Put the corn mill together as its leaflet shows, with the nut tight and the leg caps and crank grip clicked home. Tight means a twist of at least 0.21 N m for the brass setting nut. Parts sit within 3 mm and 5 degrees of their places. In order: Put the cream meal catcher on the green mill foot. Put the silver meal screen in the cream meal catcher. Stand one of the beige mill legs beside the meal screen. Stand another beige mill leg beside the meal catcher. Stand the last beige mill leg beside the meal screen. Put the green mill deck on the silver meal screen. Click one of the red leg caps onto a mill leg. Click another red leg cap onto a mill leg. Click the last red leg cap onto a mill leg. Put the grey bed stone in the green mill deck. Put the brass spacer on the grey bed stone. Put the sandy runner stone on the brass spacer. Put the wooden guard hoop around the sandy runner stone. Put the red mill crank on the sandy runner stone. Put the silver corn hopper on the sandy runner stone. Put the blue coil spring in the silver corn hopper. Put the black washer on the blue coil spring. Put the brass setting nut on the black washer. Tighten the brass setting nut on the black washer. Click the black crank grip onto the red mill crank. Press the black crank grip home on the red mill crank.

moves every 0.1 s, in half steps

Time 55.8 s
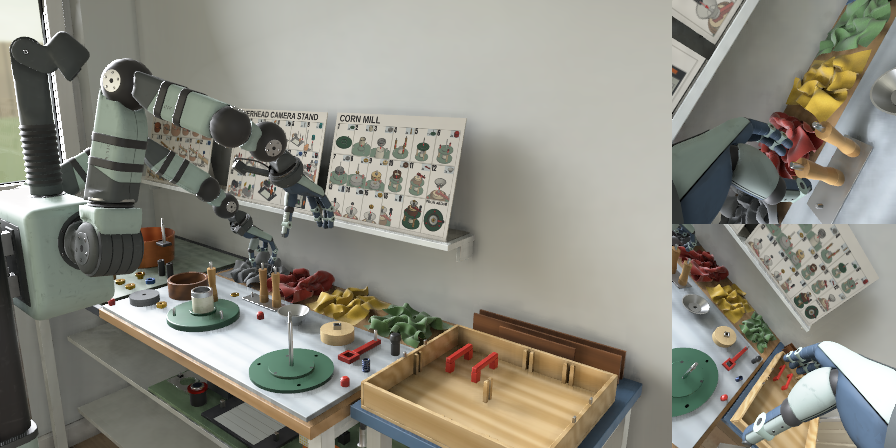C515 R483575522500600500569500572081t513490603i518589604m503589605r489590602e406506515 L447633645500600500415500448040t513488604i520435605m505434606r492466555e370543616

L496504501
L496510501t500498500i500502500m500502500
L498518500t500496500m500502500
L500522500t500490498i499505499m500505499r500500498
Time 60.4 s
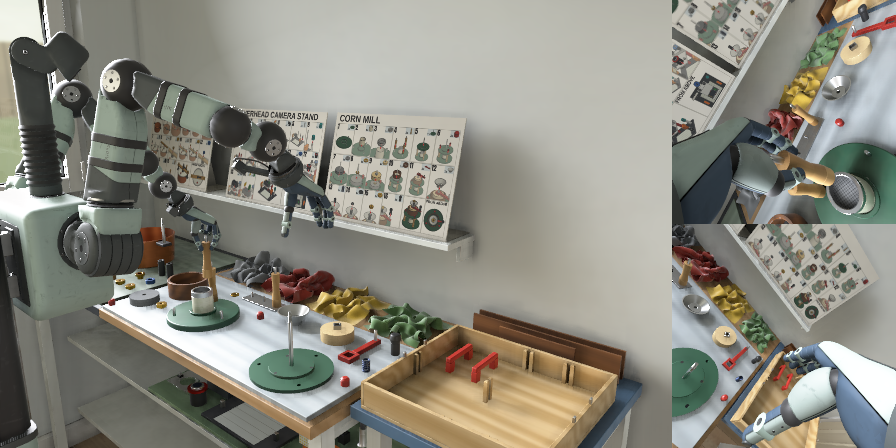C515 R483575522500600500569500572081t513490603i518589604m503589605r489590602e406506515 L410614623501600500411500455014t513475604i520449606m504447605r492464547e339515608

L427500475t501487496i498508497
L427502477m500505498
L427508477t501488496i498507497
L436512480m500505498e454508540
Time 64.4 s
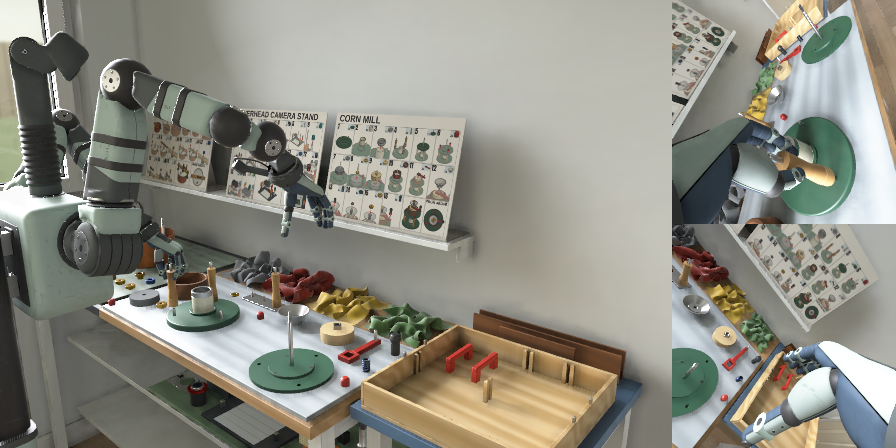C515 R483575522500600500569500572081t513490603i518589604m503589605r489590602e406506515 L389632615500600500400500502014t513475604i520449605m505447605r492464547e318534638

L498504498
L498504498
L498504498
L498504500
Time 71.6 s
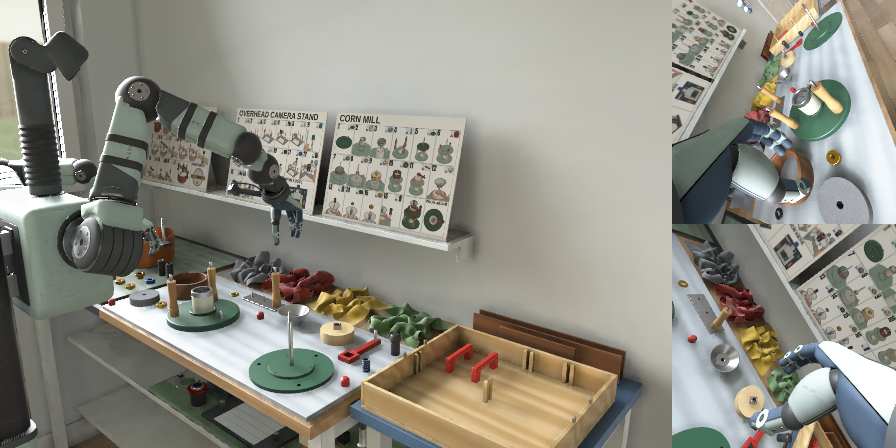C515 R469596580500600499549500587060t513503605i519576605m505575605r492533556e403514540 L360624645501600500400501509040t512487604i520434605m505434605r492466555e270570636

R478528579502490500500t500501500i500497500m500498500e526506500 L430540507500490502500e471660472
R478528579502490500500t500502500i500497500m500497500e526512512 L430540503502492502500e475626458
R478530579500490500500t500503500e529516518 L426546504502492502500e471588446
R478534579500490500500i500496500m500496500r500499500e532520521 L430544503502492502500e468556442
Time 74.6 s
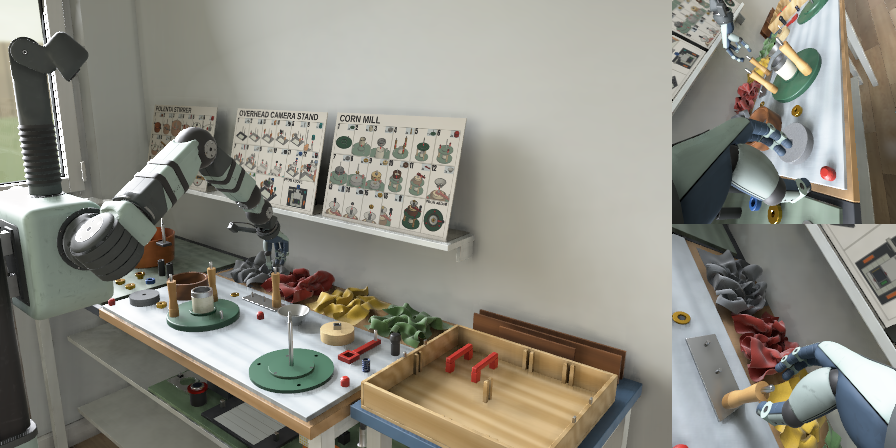C515 R457632636500600500539500592040t513513605i520565605m505566605r492533556e424541561 L334641648501600500400501497040t512487604i520434605m505434605r492466555e258604616

R499518496t500503500i500498500m500498500
R500526498t501512498i499494499m500494498r500501498
R500530498500502500500t500502500i500498500m500498500r500501500
R500530498t500508498i500495499m500495499r500500499
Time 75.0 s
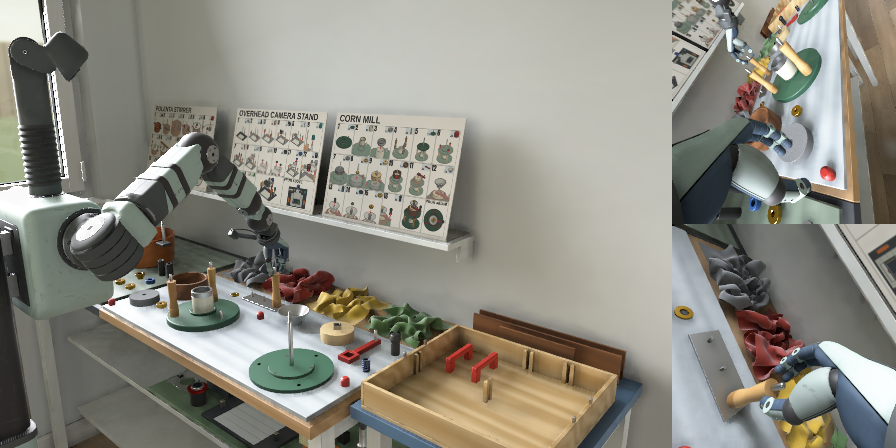C515 R457637636500600500540500592028t513520604i520561605m505561604r492534554e424544562 L334641648500600500400500497040t512487604i520434605m505434605r492466555e258604616

R500524498t499497501i500500501m500500501r500500501
R499518496e511514502
R499508496r500500501e510508500
Rt500498500i500501500e506506501
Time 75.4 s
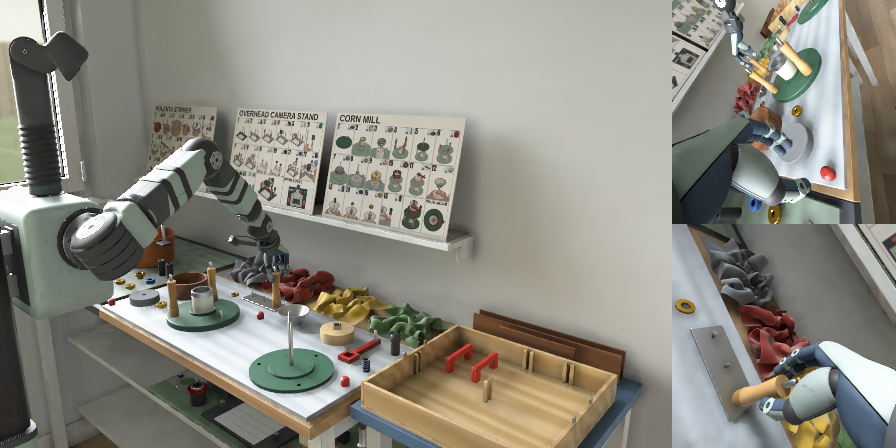C515 R457641636500600500540500592031t512518605i520561606m505561605r492534555e426546563 L334641648501600500400501497040t512487604i520434605m505434605r492466555e258604616

R499500496
hold
Rt500501500i500497500m500499500
Rt500505500i500494500m500495500
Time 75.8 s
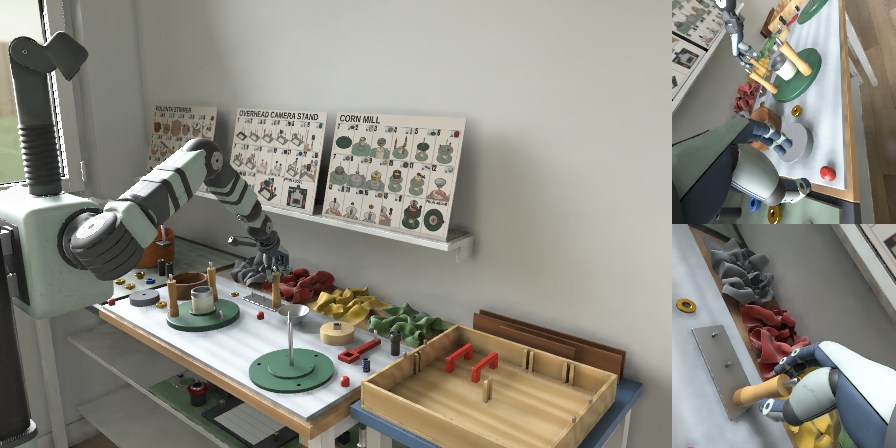C515 R456641636500600500540500592031t512517604i520561606m505561605r492534556e426546563 L334641648501600500400501497040t512487604i520434605m505434605r492466555e258604616

Ri500494500
Rt500505500i500494500m500495500
Rt500504500i500495500m500495500
Rt500504500
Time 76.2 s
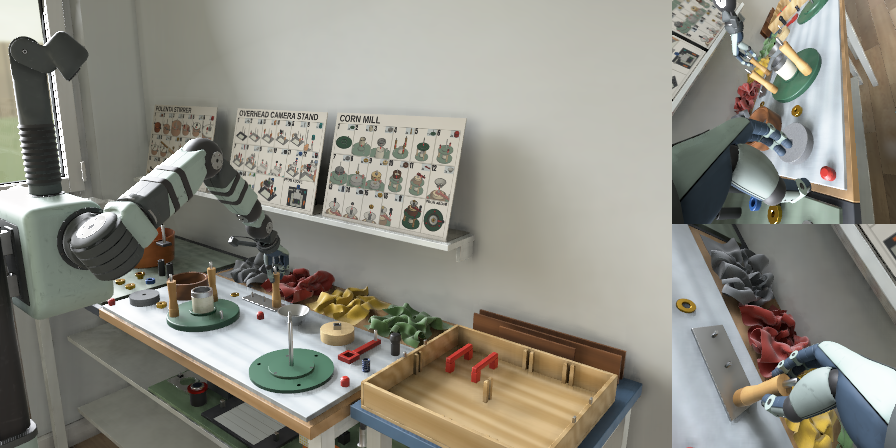C515 R456641636500600500540500592020t513523604i520554606m505555605r492534556e426546563 L334641648500600500400500497040t512487604i520434605m505434605r492466555e258604616

Rt500501500
Rt501513496i499492497m500495497r500500499
Rt503528489i498485494m500488494r500500497
Rt504534483i497482492m499484492
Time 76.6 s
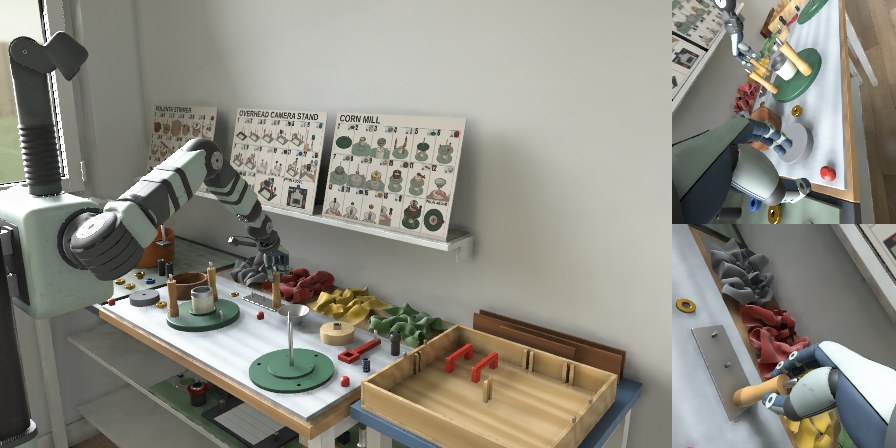C515 R456641636500600500540500592015t513525604i520552605m505553605r492534555e426546563 L334641648500600500400500497040t512487604i520434605m505434605r492466555e258604616

Rt504532484i497483493m499485493
Rt504530486r500500498
R500490498t503522491i498487495m501488495r500500498
R499482496t502518494i499488496m502490496r500500498
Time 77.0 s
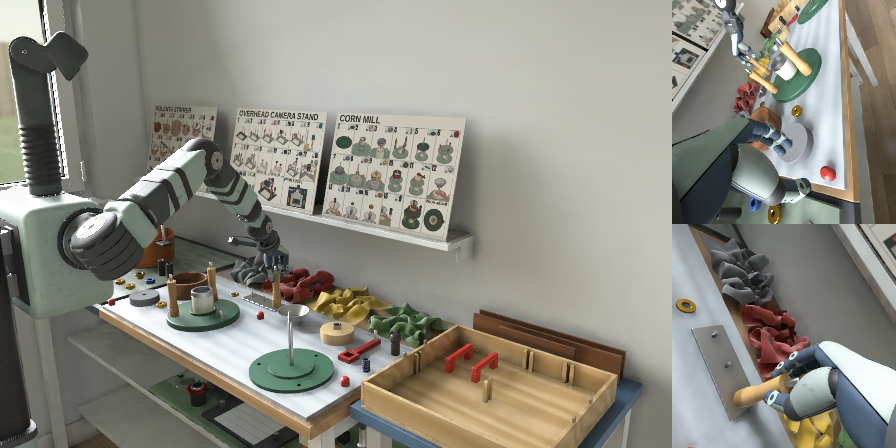C515 R456641636500600500540500592014t513526604i519552605m503553605r492534552e426546563 L334641648500600500400500497040t512487604i520434605m505434605r492466555e258604616

R499470496t501515495i499490497m502492497r500500498
R501462496t501512497i499492498m501493498r500500498
R499450496t501510497i498494498m500495498r500500498
R495444493t501509497i498495498r500501498
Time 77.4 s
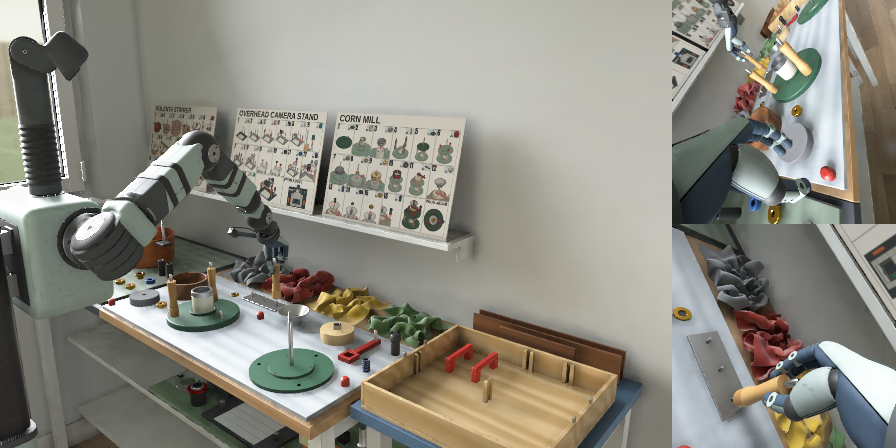C515 R457634636500600500540500592015t512524604i520551605m505553605r492534549e425542561 L334641648500600500400500497040t512487604i520434605m505434605r492466555e258604616

R479452483500498500500t501508498i499496499m500496499
R463468472t501510498i499495499
R451486463500496500500t502515496i499492498m500493498r500501499
R449494460500496500500t502517495i498491497m499492497e483470481
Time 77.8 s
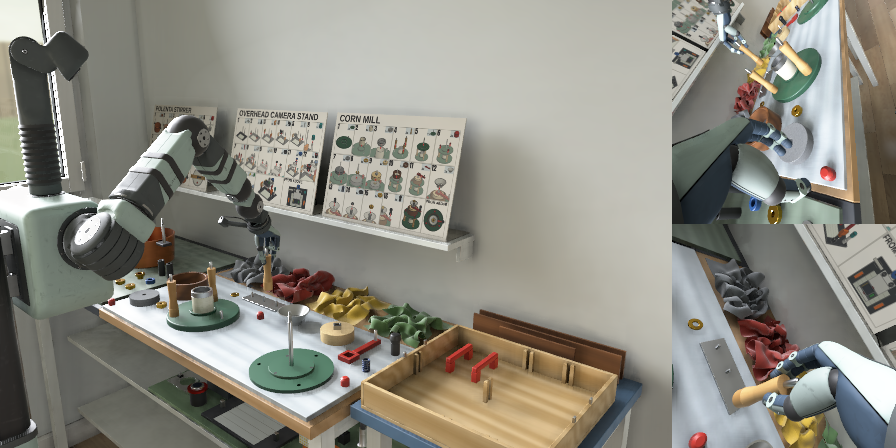C515 R450627631500600500539500592016t512524604i520552606m505553605r492535548e420533557 L334641648501600500400501497040t512487604i520434605m505434605r492466555e258604616

R449500460500496500500t502514496i498492497r500501499e494474479
R449500462500496500500t502512497i499493498m500494498e493476481
R451500461500496500500t502510497i499494498m500495498
R451500461500496500500t501509497i499495498
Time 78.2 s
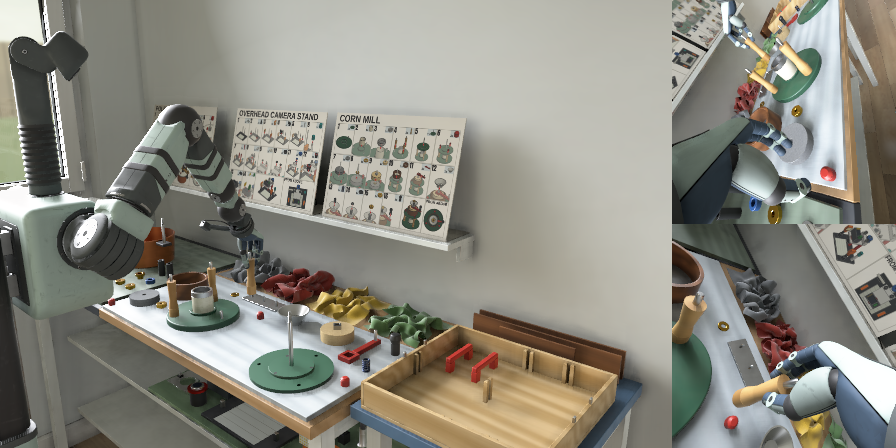C515 R439627624500600500536500593015t513524604i520551606m505553605r492536547e418527553 L334641648500600500400500497040t512487604i520434605m505434605r492466555e258604616

R449500460500496500500m500496498
R449500460500496500500
R449500460498496500500t501513497i499494499m500495498e491484483
R449500460t502519494i498491497m500492496e501486482
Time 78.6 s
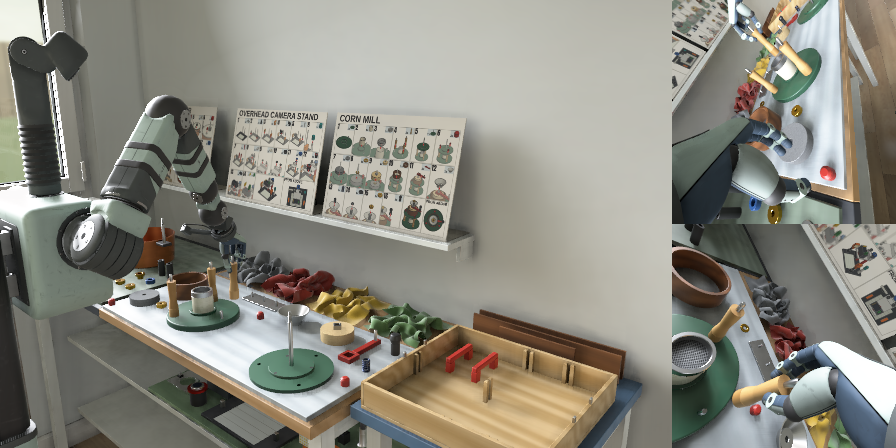C515 R429627616501600500533500594016t513524604i520552605m505553605r492536547e414523549 L334641648501600500400501497040t512487604i520434605m505434605r492466555e258604616

R456504467500496502500t502521493i498489496m500490496
R466510475t502518494i498490496m500491496
R479516485t501516495i499491497m500492497
R492518491t501515495i499492497m500493497
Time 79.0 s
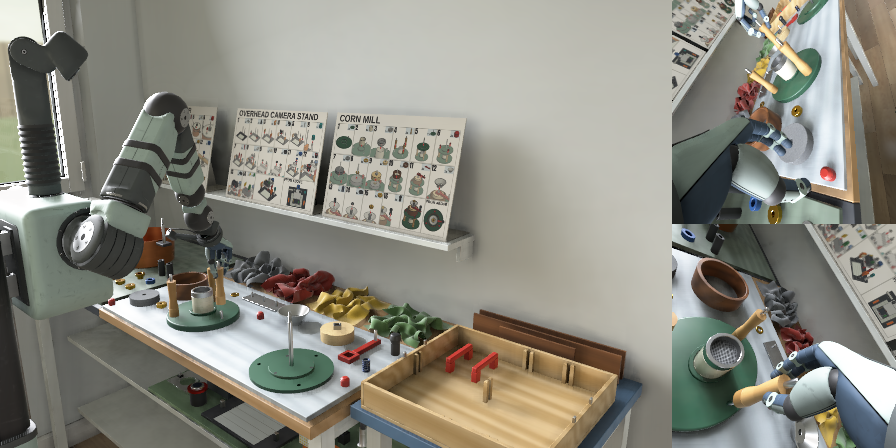C515 R421629611500600500532500595015t513525604i520551605m505553605r492536547e413522548 L334641648500600500400500497040t512487604i520434605m505434605r492466555e258604616

R499512494
Rt501514496i498493498m500494498
Rt501513496i498494498
hold
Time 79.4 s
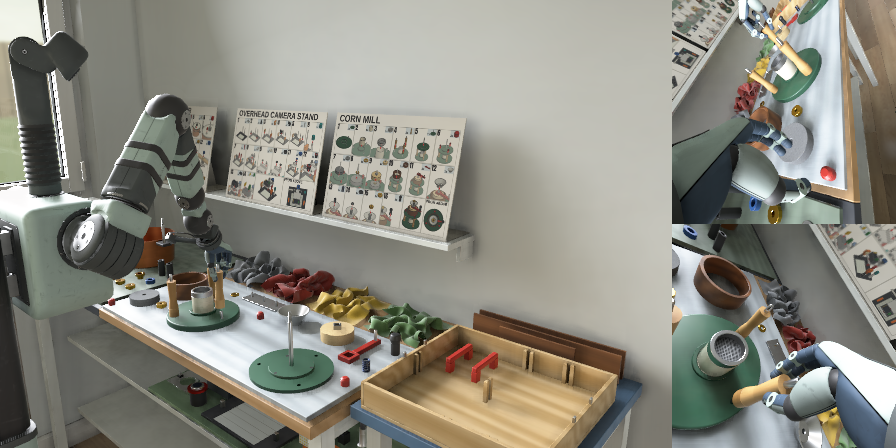C515 R421631611500600500532500595015t513525604i520551605m505553605r492536547e413523549 L334641648500600500400500497040t512487604i520434605m505434605r492466555e258604616

Rt501512497
hold
Rt501511497
hold
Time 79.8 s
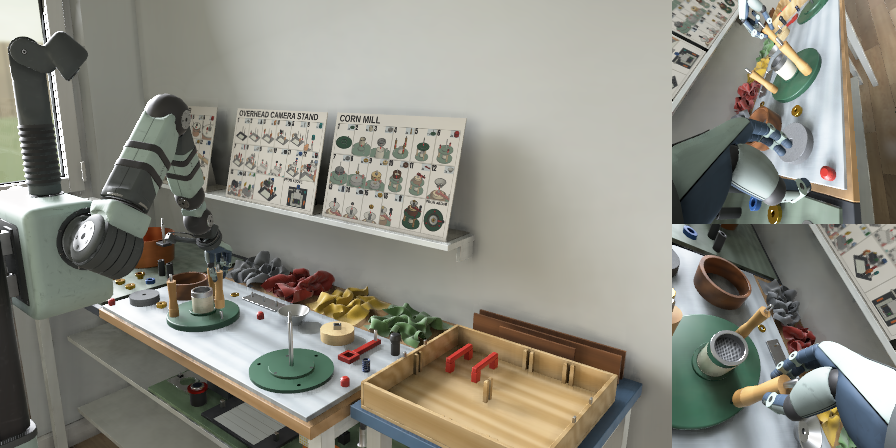C515 R421631611500600500532500595015t513524604i520551605m505553605r492536547e413523549 L334641648501600500400501497040t512487604i520434605m505434605r492466555e258604616

Rm500495498
R502502498
R506504497
R506504497
R504502497
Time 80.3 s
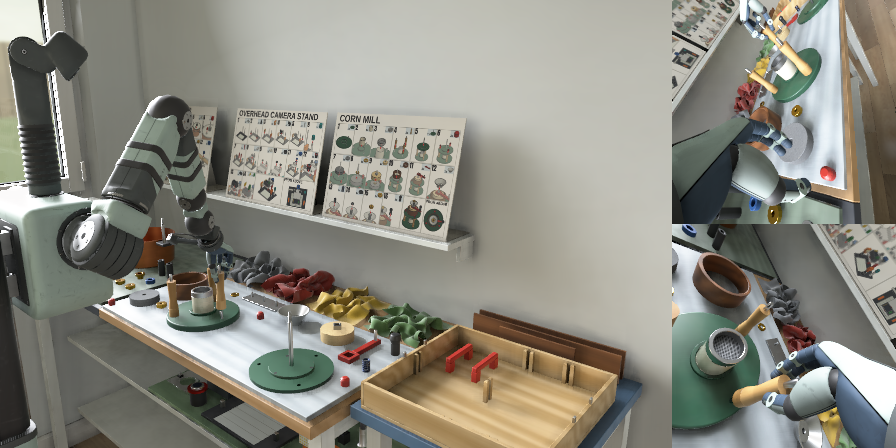C515 R422632611500600500532500595015t513524604i520551605m505553605r492536547e414523550 L334641648500600500400500497040t512487604i520434605m505434605r492466555e258604616

R501504496
R499504496
R499504496
R499504496
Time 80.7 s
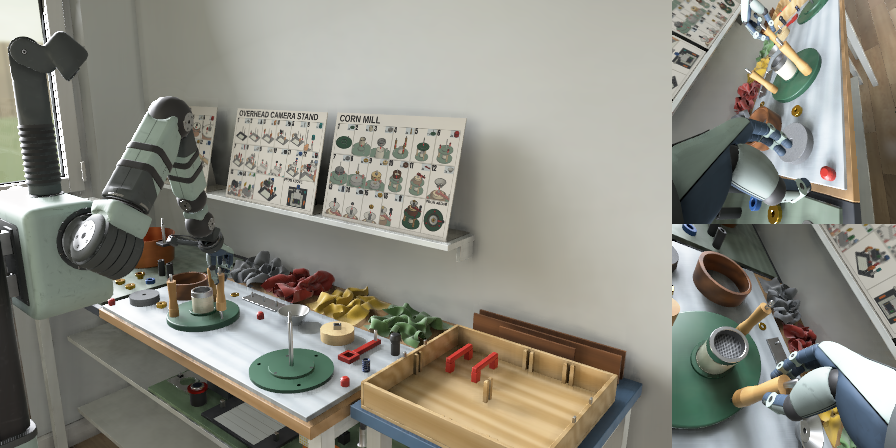C515 R422633611500600500532500595015t513524604i520551605m505553605r492536547e414524550 L334641648500600500400501497040t512487604i520434605m505434605r492466555e258604616

R499504496
R499504496
R500504498
R500506498
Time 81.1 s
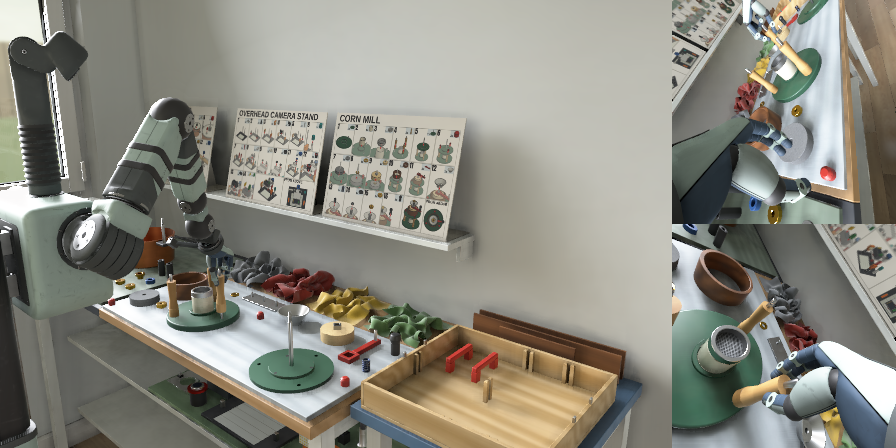C515 R422634611500600500532500595015t513524604i520551605m505553605r492536547e415525551 L334641648500600500400501497040t512487604i520434605m505434605r492466555e258604616

R500506498
R499508496
R501508496
R502508498
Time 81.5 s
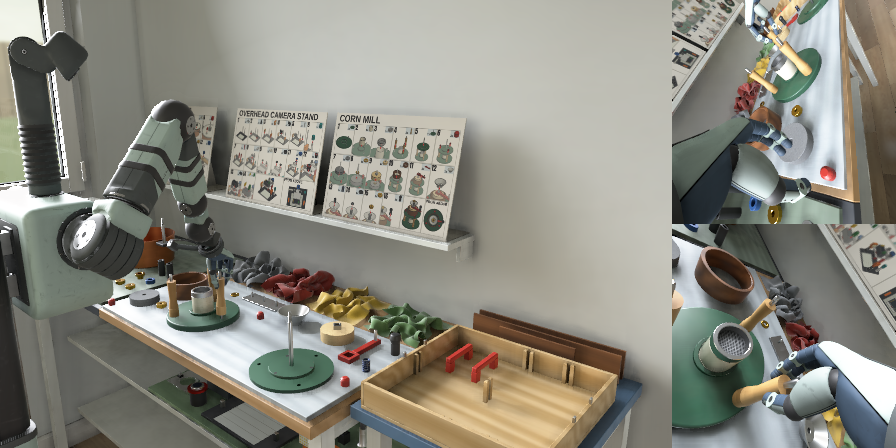C515 R422636611500600500532500595015t513524604i520551605m505553605r492536547e415526552 L334641648501600500400501497040t512487604i520434605m505434605r492466555e258604616

R500508498
R499508496e511510504
R499506496e518510501
R501504496e520508499
